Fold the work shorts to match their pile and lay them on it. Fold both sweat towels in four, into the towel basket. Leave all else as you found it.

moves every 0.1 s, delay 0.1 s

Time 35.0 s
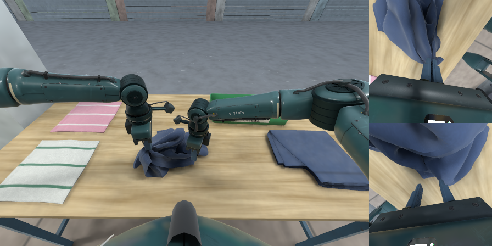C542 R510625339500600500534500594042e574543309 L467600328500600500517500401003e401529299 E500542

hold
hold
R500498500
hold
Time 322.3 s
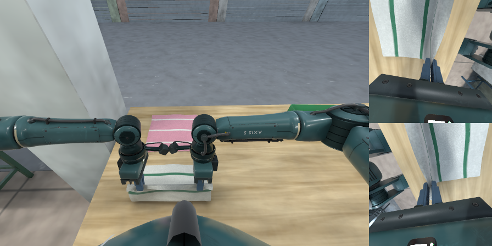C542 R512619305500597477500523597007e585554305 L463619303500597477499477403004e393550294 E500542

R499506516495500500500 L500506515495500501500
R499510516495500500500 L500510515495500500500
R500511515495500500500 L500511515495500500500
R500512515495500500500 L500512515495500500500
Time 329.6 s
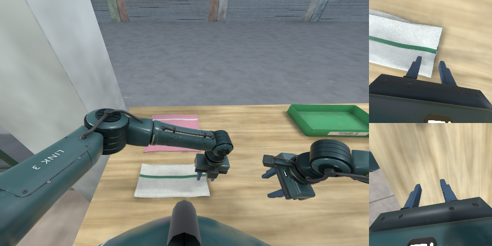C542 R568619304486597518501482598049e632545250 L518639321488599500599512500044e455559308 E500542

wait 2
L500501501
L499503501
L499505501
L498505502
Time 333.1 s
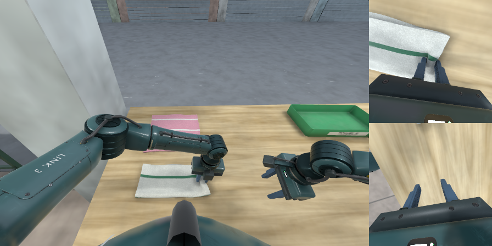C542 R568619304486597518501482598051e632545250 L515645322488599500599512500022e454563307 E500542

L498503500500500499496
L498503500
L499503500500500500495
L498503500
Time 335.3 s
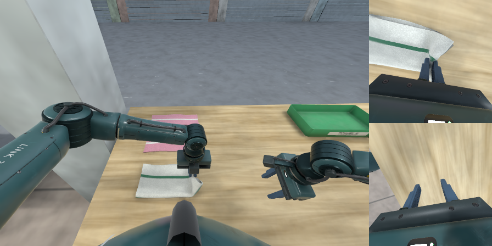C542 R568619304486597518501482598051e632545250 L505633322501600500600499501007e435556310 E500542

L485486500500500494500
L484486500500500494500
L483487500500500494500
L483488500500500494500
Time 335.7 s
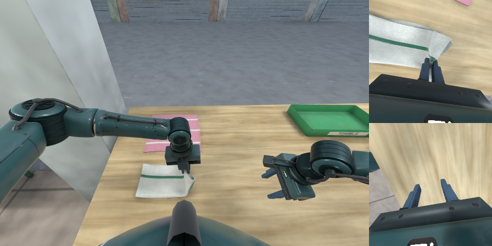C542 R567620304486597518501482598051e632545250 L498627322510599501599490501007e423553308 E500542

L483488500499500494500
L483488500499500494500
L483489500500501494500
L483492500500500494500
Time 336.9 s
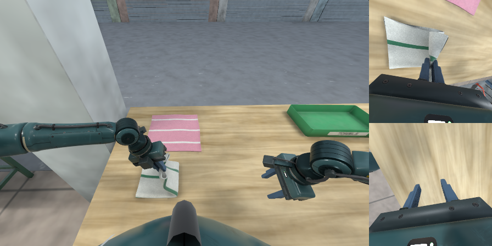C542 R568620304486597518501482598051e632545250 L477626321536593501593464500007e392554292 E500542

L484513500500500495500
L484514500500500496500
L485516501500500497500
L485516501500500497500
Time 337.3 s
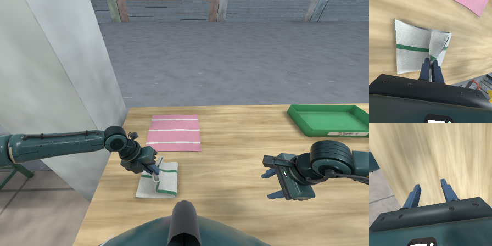C542 R567620304486597518501482598051e632545250 L470632322543590501590457500007e386557286 E500542

L485516500500500497500
L486515500
L489513500500500498500
L491509500
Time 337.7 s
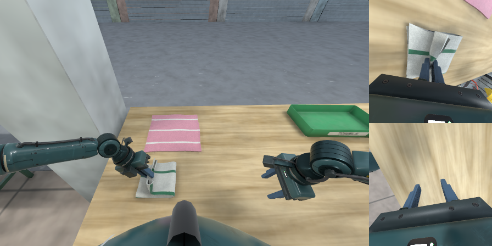C542 R568620304486597518501482598051e632545250 L464638322546589501589454500007e383560282 E500542

L495505500500500499500
hold
hold
hold
L497500500500500500497
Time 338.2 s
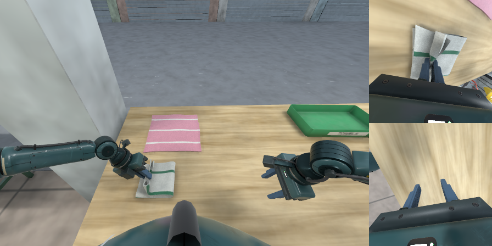C542 R567620304486597518501482598051e632545250 L462640322547588501588453500007e382561280 E500542

L495500500500500500510
L495500500
L497500500
L498500500500500500496
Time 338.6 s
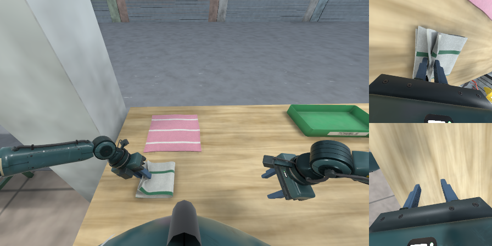C542 R568620304486597518501482598051e632545250 L461640322547588501588453500017e382560279 E500542

L498500500
L498500500
L498500500499500500510
hold
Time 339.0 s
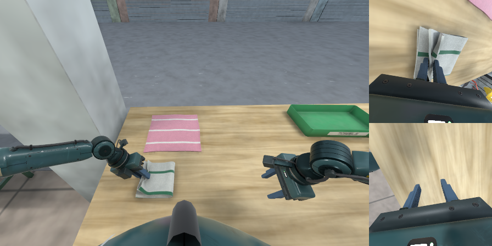C542 R567620304486597518501482598051e632545250 L460640322547588500588453500013e381560279 E500542

L499501500
hold
hold
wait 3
L496499500
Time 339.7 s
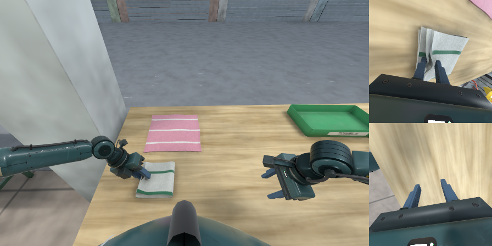C542 R567620304486597518501482598051e632545250 L459640322547588500588453501023e381560279 E500542

L491499500501500500503e496495497
L485499501
L481499501500501500503
L481497501
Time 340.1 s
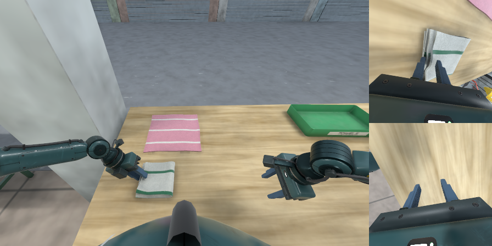C542 R567619304486597518501482598051e632545250 L455639322547588501588453500028e380559277 E500542

L482495500500500501500
L484491500500500504500
L486488500500500506500
L489486500500500508500
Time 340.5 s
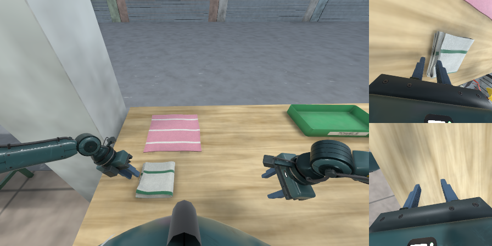C542 R568619304486597518501482598051e632545250 L448637322544590500590456499028e377556273 E500542

L491484499500500508503
L492482497500500508500
L493481496500500507500
L494481496500500507500
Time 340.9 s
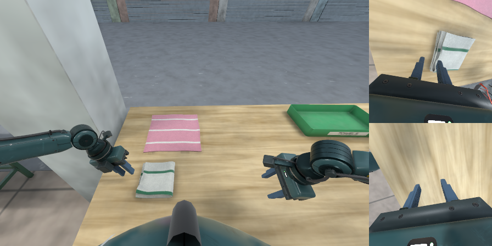C542 R568619304486597518501482598051e632545250 L444629321533594500594467499031e375552273 E500542

L494482497500500506500
L495486497500500505500
L496490497500500504500
L498494498
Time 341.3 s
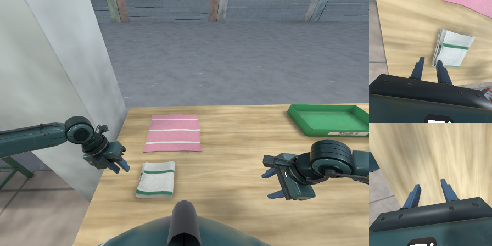C542 R567619304486597518501482598051e632545250 L441623320525597501597475499031e374549272 E500542

hold
hold
hold
R493500500 L498500499501503500500
R486501500 L495500497502507501500
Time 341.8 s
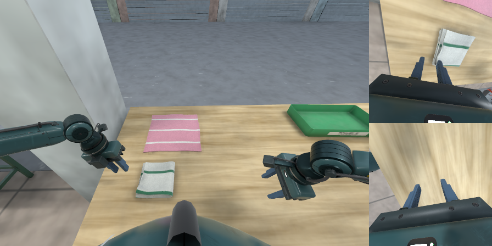C542 R567619304486597518501482598051e632545250 L441622319524597501597476499031e374548271 E500542

R477501500500500499500 L492500495503510501500
R472501500 L491499494504513501500
R468502501500500499500 L490498493505515501500e495495490
R468502501500500499500 L489498493505516502503e494494489
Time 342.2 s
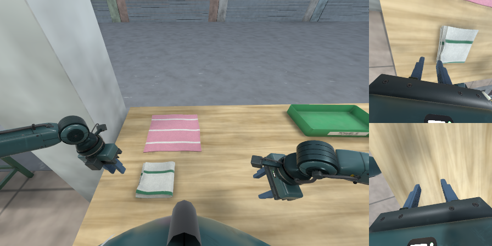C542 R559620305487598518501482598051e629547259 L438621317523597501596477485031e372548268 E500542

R468502500500500499500 L489499493505515502500
R468502500501500499500 L489499493504515501500
R468502500501500499500 L490499493504515501500
R468501501500501499500 L490498493505515501500
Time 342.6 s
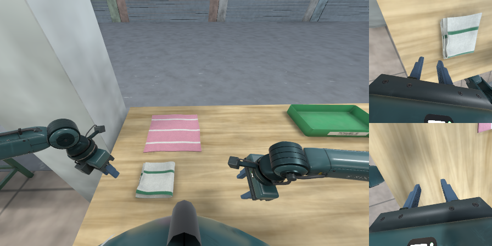C542 R545621305488598518501482598051e622552274 L434621314522598503591481462034e370546263 E500542

R469501501500501498500e471507534 L490498493505515502500
R468502500 L489498494505515502503
R468502501 L490499494504515501500
R468502501500500499500 L490499493504515501500
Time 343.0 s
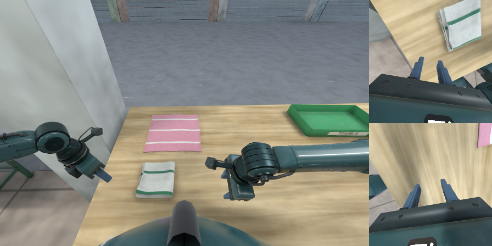C542 R531621305491598519501481598051e610556288 L430620312521598505580486442035e368545258 E500542

R468503501 L492499493505515502500
R467504501501500499500 L492499494505515503500
R466505502501500498500 L493499494505515503500
R466505502501500498503 L493499494505514503500
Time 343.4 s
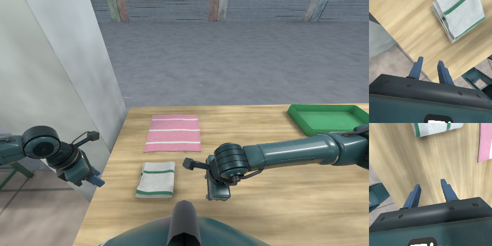C542 R517623306492598519501481598051e596560298 L426620309520598507565493425037e366545252 E500542

R465505502500500498500 L494499494505514503500
R466506502500500498500e461504514 L494499495505515504503
R466506502 L495499494504515504500
R466506502501500499500 L494499494504515503500
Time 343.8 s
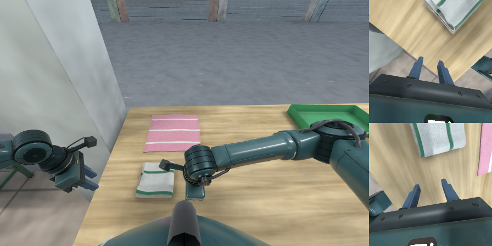C542 R503625307495598519501481598054e579563305 L423619306517598511548501412038e365544248 E500542

R465505501501500498500 L494499494505515503500
R466505501501500498500 L494499494505514503500
R466506502 L494499494505514503500
R467508502501500499500 L494499494505514503500
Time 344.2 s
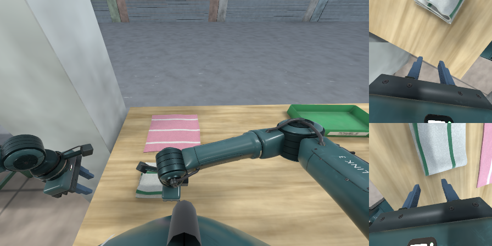C542 R488628307498598520500480598054e563566307 L421619304515598514528509404040e365543243 E500542

R467512502501500499500 L495499493504514503500
R469515502500500499500 L495500493503512503500
R476516502 L496500493502510502500
R484514502 L497500494501507501500
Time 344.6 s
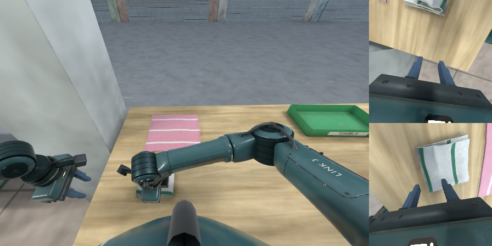C542 R474633308500598520500480598054e548568306 L418618301514598517508516402040e364542238 E500542

R492508501
L499500499
hold
R500500500
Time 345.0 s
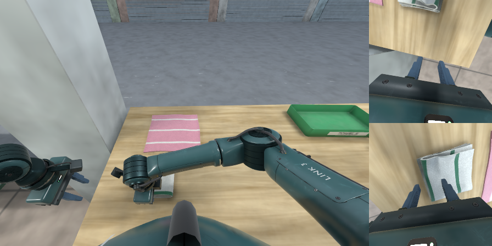C542 R470636309500598520500480598054e543570305 L418618299514598517501517401040e364542236 E500542

hold
R500502501
R501504501
R502506501
R502506502501500500500
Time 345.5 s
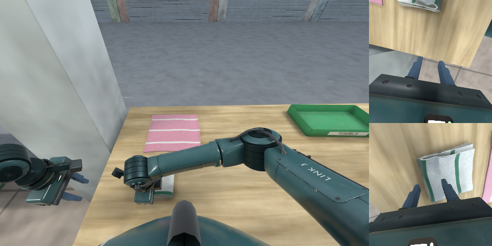C542 R470637309500598520500480598054e544570305 L417618299514598517501517401040e364542236 E500542

R501505502
R501505502
R501505502
R501505501
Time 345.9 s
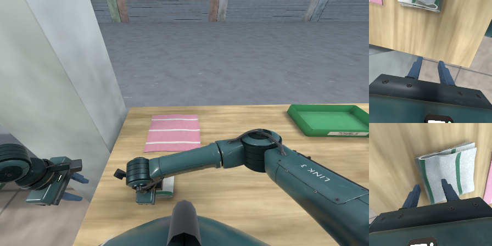C542 R471640310500598521500479598054e544571304 L417618299514598517501517401040e364542236 E500542

R501506501
R501506500
R500506500
R500506500
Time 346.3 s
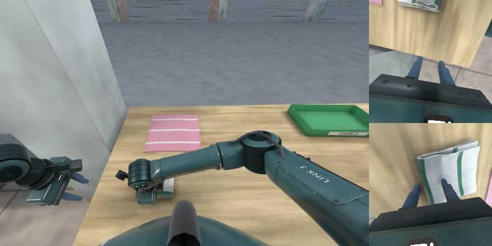C542 R471642310500598521500479598054e544572304 L417618299514598517501517401040e364542236 E500542

R500506500
R500505500
R499505500
R500506500
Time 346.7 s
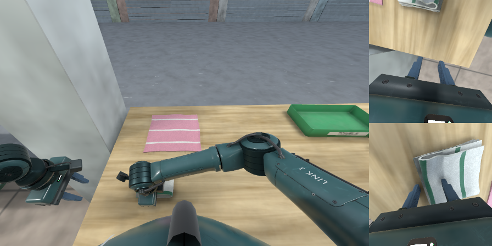C542 R471644310500598521500479598054e544573303 L417618299514598517501517401040e364542236 E500542

R500500500
hold
hold
hold
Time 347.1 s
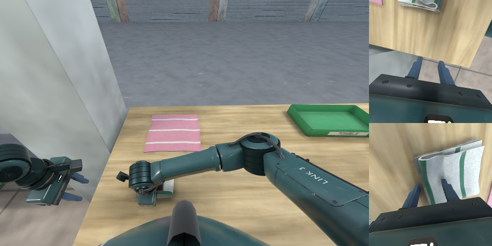C542 R471644310500598521500479598054e544573303 L418618299514598517501517401040e364542236 E500542

hold
hold
R500501501499500500497
R499502502499500500493
R499502502
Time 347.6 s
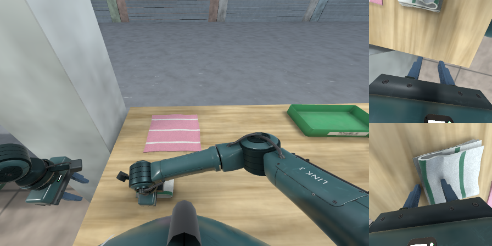C542 R471644310500598521500479598047e544573303 L417618299514598517501517401040e364542236 E500542

R500501501500500501495
R500501502
R500501502499500500496
R500501502
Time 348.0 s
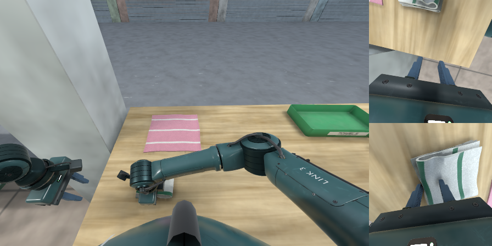C542 R471644311499598521500479598039e544573303 L417618299514598517501517401040e364542236 E500542

R500502501500500500495
R500502502500500500500
R500502501499500500496
R500502502
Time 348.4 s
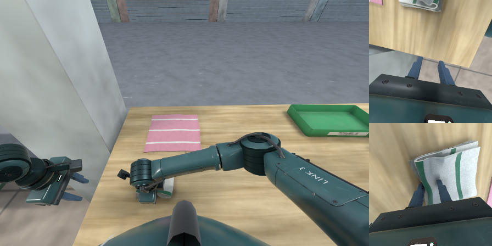C542 R471644312500598521500479598030e544573304 L417618299514598517501517401040e364542236 E500542

R500502501500500500495
R500502502
R500503501499500500495
R500503502
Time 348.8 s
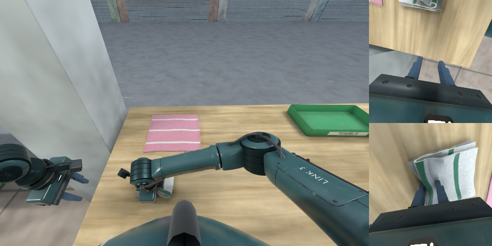C542 R471644313500598521501479598022e544573304 L417618299514598517501517401040e364542236 E500542

hold
hold
R500503500500499500495
hold
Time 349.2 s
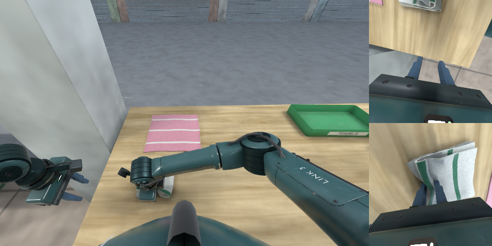C542 R471644313499598521501479598018e544573304 L417618299514598517501517401040e364542236 E500542

hold
hold
R501503500499500500494
hold
hold
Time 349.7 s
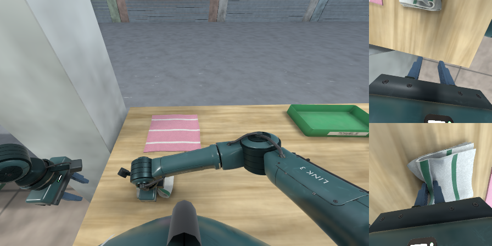C542 R471644313499598521500479598015e544573304 L417618299514598517501517401040e364542236 E500542

hold
R501503500499500499494
hold
hold
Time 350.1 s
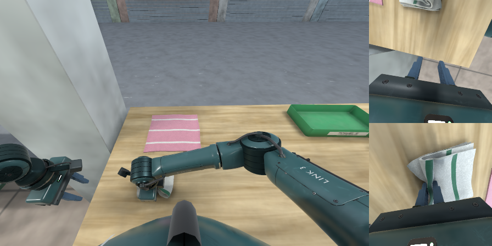C542 R471644313500598521500479598013e544573304 L417618299514598517501517401040e364542236 E500542

hold
R501504500500500500494
hold
R501504500499500500494
R501503500499501500494
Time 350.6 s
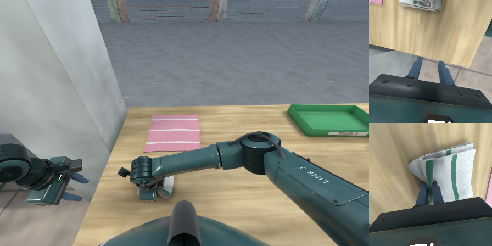C542 R471644314499598521500479598011e544573304 L417618299514598517501517401040e364542236 E500542

R501504500500501500494
hold
hold
R501503500499500499500
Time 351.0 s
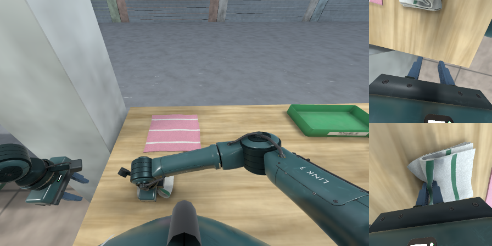C542 R471644313499598521500479598011e544573304 L417618299514598517501517401040e364542236 E500542

hold
hold
R501501501
R501497501
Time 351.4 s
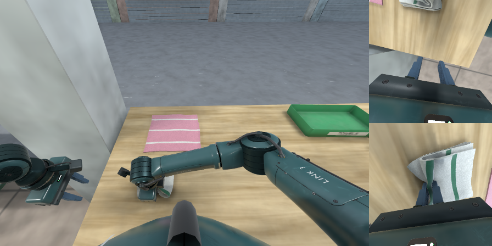C542 R471644313500598521500479598011e544573304 L417618299514598517501517401040e364542236 E500542

R501492502
R501488504501500500500
R501485505503500500500
R501484506504500500500
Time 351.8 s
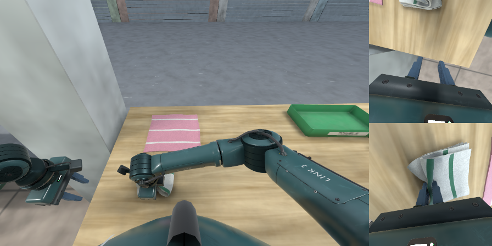C542 R471641314500598521500479598010e544571304 L418618299514598517501517401040e364542236 E500542

R500484507505500500500
R500485507505500500500
R500485507506500499500
R500486507506500499500
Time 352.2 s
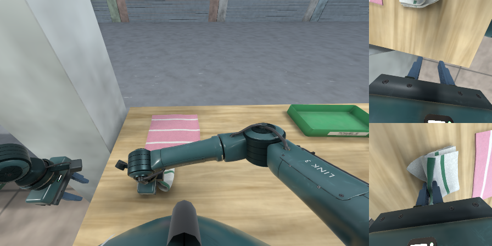C542 R471634317500596527500473596010e545567306 L417618299514598517501517401040e364542236 E500542

R499488506505500500500
R500491505504500500500
hold
hold
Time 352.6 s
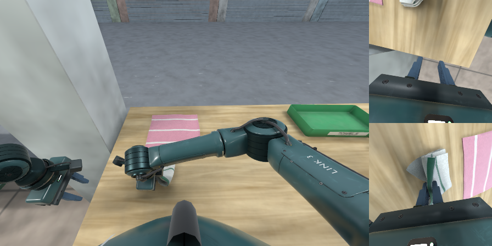C542 R471629319500594533500467594010e545564307 L417618299514598517501517401040e364542236 E500542

R500500500
hold
R500499500
R500493503502500500500
R501486507503500500500
R502478511504500500500
